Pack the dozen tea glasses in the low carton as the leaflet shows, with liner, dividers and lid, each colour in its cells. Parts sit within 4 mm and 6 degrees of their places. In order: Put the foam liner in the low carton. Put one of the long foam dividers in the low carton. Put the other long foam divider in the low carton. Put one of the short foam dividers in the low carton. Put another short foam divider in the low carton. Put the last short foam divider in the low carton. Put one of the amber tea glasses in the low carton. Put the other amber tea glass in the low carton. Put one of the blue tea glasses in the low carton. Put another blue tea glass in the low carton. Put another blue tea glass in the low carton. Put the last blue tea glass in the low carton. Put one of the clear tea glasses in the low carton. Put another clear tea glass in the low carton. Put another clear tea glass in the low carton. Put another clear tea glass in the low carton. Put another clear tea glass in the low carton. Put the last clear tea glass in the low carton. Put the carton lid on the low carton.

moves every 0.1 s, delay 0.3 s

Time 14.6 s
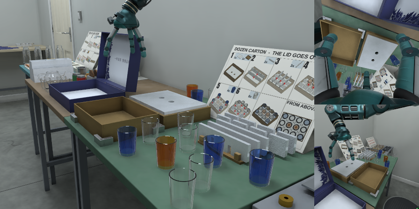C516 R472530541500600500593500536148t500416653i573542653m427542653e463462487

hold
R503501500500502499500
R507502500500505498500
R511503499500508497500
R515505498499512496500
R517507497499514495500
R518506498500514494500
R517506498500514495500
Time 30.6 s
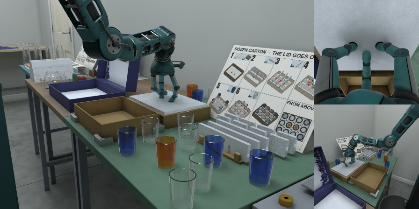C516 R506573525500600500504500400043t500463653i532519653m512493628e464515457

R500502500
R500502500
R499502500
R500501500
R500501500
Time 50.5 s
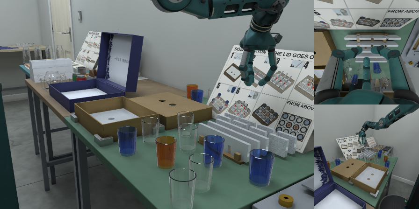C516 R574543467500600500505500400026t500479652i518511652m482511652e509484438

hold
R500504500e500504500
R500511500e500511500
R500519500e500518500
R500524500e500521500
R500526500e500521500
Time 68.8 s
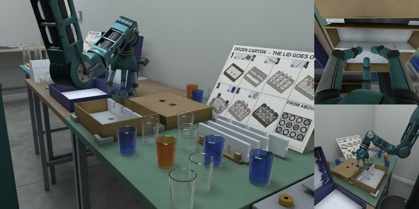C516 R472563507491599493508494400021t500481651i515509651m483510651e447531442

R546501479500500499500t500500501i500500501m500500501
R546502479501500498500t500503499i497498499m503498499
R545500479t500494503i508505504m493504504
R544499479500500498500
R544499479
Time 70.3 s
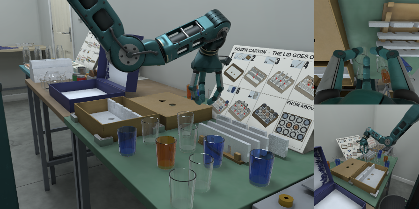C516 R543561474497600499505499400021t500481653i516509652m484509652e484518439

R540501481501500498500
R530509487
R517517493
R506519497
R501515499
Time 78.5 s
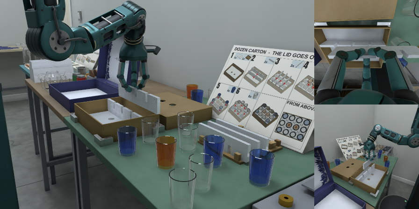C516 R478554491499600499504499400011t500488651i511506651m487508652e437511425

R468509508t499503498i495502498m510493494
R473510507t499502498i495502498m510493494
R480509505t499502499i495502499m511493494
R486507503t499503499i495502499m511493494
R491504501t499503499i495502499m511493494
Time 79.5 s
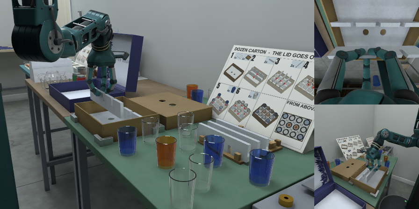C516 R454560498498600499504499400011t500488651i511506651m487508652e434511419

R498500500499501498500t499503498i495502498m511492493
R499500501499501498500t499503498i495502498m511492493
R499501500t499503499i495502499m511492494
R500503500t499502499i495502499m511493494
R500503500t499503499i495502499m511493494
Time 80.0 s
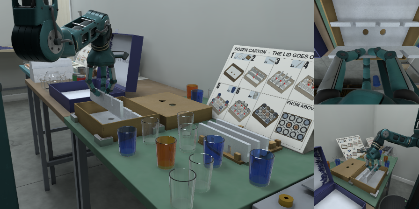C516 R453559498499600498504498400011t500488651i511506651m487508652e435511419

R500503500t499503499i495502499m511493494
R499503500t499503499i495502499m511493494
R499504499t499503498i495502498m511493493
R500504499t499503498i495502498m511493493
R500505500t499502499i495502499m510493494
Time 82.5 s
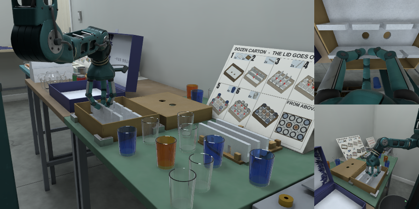C516 R453571498500600498503498400011t500488651i511506651m486508652e435511419

Rt499503499i495502499m511493494
R501501499499500501500t499503499i495502499m511493494
R501502499499500502500t499503499i495502498m511493494
R500503500t499503499i495502498m511493494
R500503500t499503499i495502498m511493494
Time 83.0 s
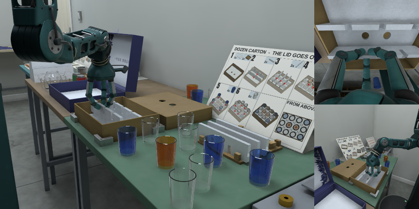C516 R453572498500600498503498400011t500488651i511506651m486508652e435511419

R500502500t499502499i495502499m511493494
R500502500t499503499i495502499m511493494
R500502500t499503499i495502499m511493494
R500502500t499503499i495502499m511493494
Rt499503499i495502499m511493494
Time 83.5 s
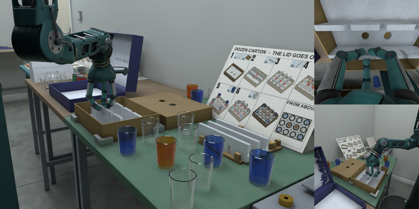C516 R453573498498600497503497400011t500488651i511506651m486508652e435511419

R500501500t499503498i495502498m511493494
R500501500t499503498i495502498m511493494
R500502500t499502498i495502498m511493494
Rt499502499i495502499m511493494
R500500500t499502499i495502499m511493494
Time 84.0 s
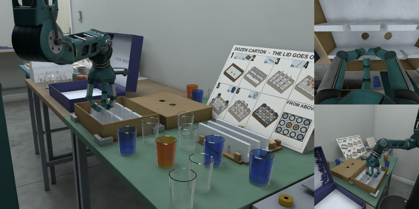C516 R453574498498600497503497400010t500488651i511506651m486508652e435511419

Rt499502499i495502499m511493494
Rt499503499i495502499m511493494
Rt499503499i495502499m511493494
Rt499503499i495502498m511493494
Rt499502499i495502498m511493494
Rt499502499i495502498m511493494
R501500500t499502499i495502499m511493494
R501499500t499502499i495502499m511493494
Rt499503499i495502499m511493494
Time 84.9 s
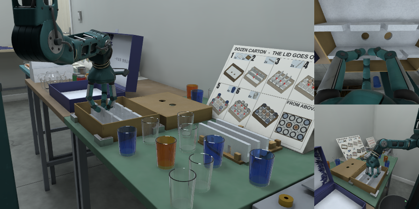C516 R453574498498600497503497400011t500488651i511506651m486508652e435511419

R501499501t499503499i495502499m511493494
Rt499503499i495502499m511493494
Rt499502499i495502498m511493494
Rt499502499i494502498m511493494
R500501500t499502499i495502498m511493494
Rt499503499i495502499m511493494
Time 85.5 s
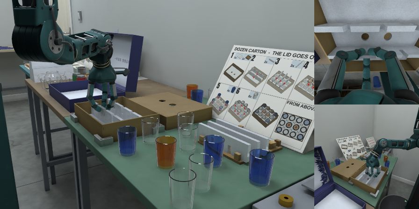C516 R454574498498600497503497400011t500488651i511506651m486508652e435511419

Rt499503499i495502499m511493494
Rt499503499i495502499m511493494
Rt499502499i495502499m511493494
Rt499502498i495501498m510493494
Rt500501499i497501499m505497497
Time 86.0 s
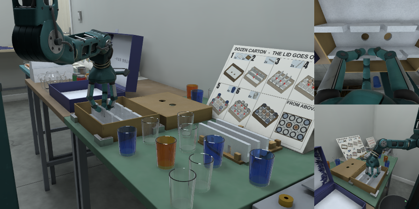C516 R454574498498600497503497400011t500488651i511506651m486508652e435511419

Rt500500501i501500500m500500501
Rt500499500m499500500
Rt500498500i502501500m499501500
Rt500497500i503501500m499501499
Rt500496500i504502500m498501499
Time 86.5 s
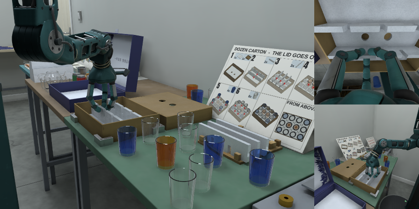C516 R454574498498600497503497400013t500487652i511507651m485509653e435511419

Rt500493501i506503501m495503500
Rt500493501i506503501
Rm498501501
hold
hold
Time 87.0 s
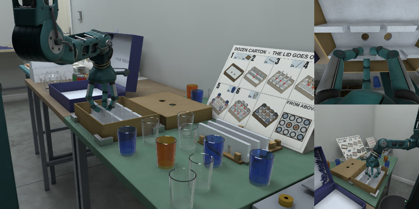C516 R454574498498600497503497400026t500480652i517510652m480511652e435511419

R500499500
R499497500
R499494499
R500492499
R501490500
R501489500
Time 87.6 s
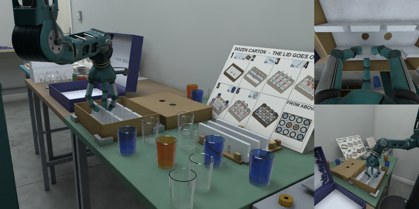C516 R453573498498600497503497400029t500478652i519511652m480511653e435511419

R500492500
hold
hold
hold
R503490502t500501500i499500500m502499499
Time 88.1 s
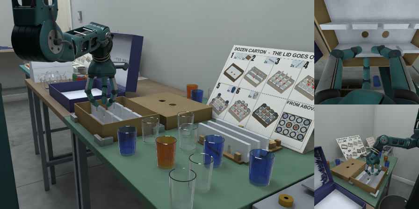C516 R454569498498600497503497400029t500478652i519511652m480511653e435511419

R508481503t500504498i495497498m506497497
R518481499500503500500t500502500i499499500m502499500
R528485491500507500500t500501500i499499500m502499500
R538491485500510499500t500503499i496498498m504498498
R543497481500512499500t500501500i500500501m501500500
R545500479500513499500t500503499i496498499m504498499
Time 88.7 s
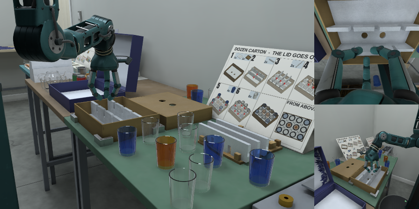C516 R459562497498600497500497400023t500480652i517510651m483510652e435511421

R544501480500512499500t500499501i501501501m499501501
R543501480500512499500i502501501m498501501
R543501480499512499500t500498501
R544502479499513499500m498501501
R545501480500513499500
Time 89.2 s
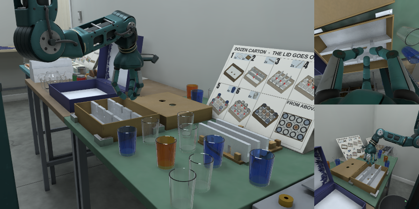C516 R482560487498600499478499402018t500482652i515509651m486508651e435511423

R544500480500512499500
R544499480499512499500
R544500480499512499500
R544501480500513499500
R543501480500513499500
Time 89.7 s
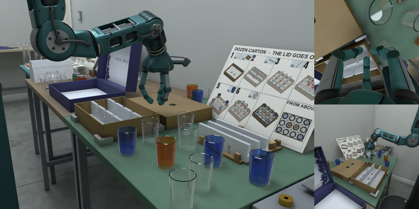C516 R506561476498600499456499410023t500480652i517510652m484509652e443511429

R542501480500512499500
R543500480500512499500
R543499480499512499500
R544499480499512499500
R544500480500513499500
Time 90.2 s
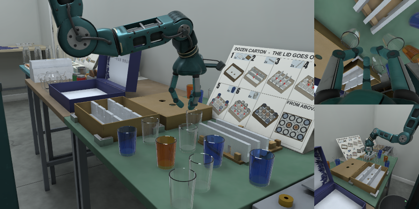C516 R529561465498600500436499423023t500480652i517510652m484509652e458508431

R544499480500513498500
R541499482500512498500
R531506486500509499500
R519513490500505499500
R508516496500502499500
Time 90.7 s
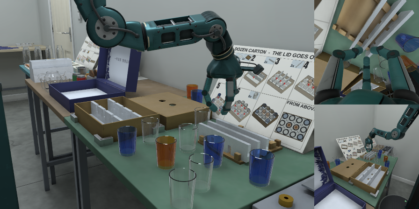C516 R553561454499600500420500440023t500480652i517510652m484509652e476501432

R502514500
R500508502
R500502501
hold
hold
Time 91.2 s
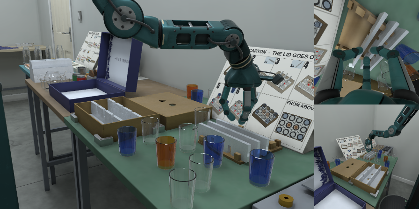C516 R560568451500600500416500446023t500480652i517510652m484509652e481498432

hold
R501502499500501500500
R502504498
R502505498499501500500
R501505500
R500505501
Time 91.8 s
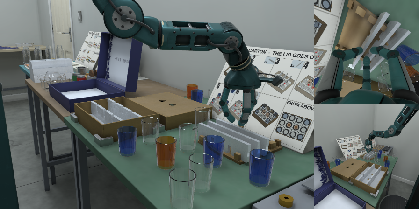C516 R561568451500600500416500446023t500480652i517510652m484509652e482498431

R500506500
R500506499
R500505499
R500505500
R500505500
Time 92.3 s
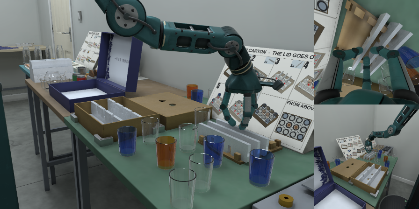C516 R561571450500600499415500447023t500480652i517510652m484509652e483497432

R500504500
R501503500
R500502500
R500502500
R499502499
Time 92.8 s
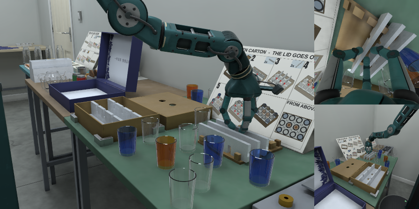C516 R561574450500600499415500447023t500480652i517510652m484509652e484497432

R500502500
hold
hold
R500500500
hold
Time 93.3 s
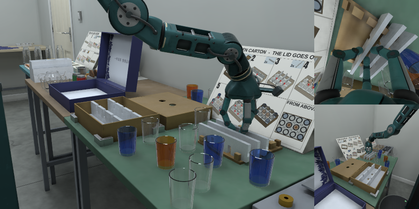C516 R561575450500600499415500447023t500480652i517510652m484509652e484496432

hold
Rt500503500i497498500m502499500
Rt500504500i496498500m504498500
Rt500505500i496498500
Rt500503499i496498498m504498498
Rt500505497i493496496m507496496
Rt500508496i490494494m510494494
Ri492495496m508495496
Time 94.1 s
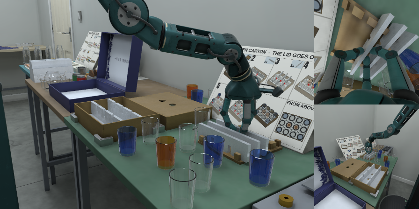C516 R561575450500600499415500447016t500484653i514508653m486508652e484496432

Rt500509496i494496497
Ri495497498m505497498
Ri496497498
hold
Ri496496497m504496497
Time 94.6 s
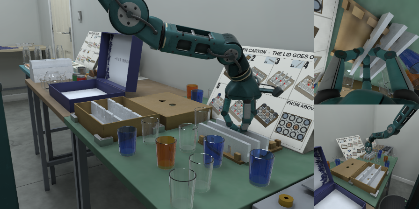C516 R561575450500600499415500447010t500484652i510506650m490506650e484496432

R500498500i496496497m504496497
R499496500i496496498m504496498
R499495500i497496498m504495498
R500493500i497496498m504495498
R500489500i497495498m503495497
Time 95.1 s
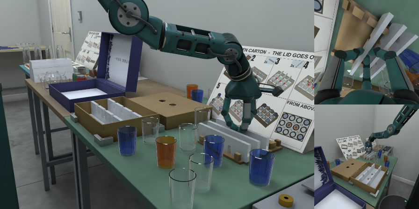C516 R561574450500600499415500447010t500484652i510506650m490506650e484497432

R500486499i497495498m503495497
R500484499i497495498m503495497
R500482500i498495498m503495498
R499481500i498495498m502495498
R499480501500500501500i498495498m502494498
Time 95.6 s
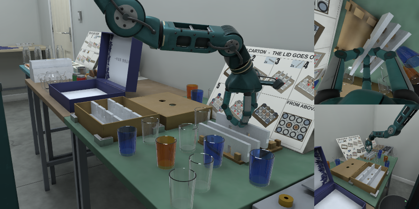C516 R561568450500600499415500447010t500484652i510506651m490506650e482498431

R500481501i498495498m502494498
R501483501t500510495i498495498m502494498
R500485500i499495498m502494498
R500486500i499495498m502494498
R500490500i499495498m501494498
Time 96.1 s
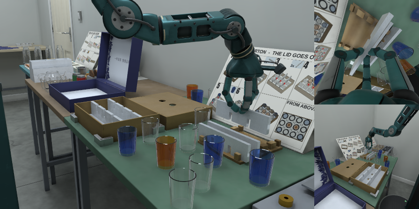C516 R561558450500600499415499447010t500484652i510506651m490506650e481499431

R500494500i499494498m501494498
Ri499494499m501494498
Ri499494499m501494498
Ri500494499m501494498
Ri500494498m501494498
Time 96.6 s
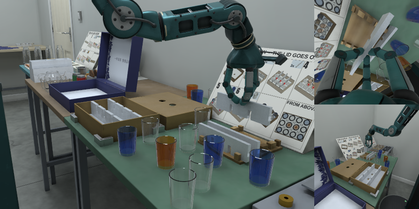C516 R561553450500600499415499447010t500484652i510506650m490506650e481499431

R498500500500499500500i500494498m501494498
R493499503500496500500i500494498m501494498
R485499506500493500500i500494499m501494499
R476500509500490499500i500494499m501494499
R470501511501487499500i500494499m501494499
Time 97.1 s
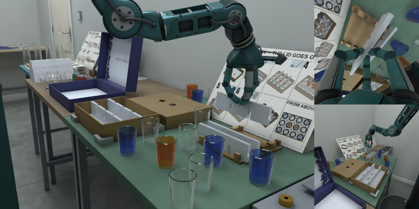C516 R560553450500600499417499445010t500484652i510506650m490506650e480499431

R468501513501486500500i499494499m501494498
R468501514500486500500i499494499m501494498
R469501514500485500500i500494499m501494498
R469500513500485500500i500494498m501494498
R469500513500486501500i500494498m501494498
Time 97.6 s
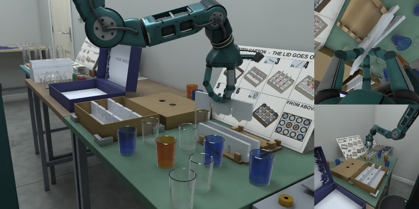C516 R544553457501600500432501427010t500484652i510506651m490506650e468505431

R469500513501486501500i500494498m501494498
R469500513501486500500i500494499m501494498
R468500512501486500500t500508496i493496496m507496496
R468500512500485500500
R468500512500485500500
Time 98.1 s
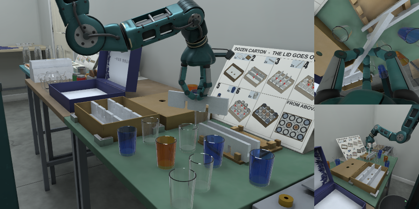C516 R528553464502600501454502411010t500484652i510506650m490506650e456509430

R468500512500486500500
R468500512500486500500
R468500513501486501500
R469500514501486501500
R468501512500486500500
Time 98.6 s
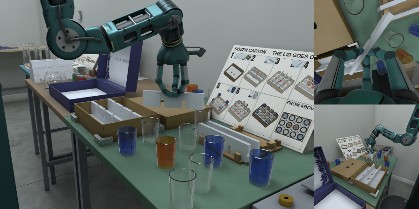C516 R512553470503600501477502403009t500483652i509505650m491505650e447510429

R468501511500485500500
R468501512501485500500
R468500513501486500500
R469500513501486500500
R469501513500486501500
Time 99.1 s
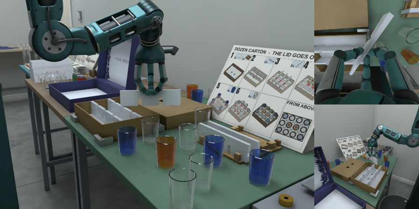C516 R493554477502600502507502400009t500483652i509505650m491505650e437511425

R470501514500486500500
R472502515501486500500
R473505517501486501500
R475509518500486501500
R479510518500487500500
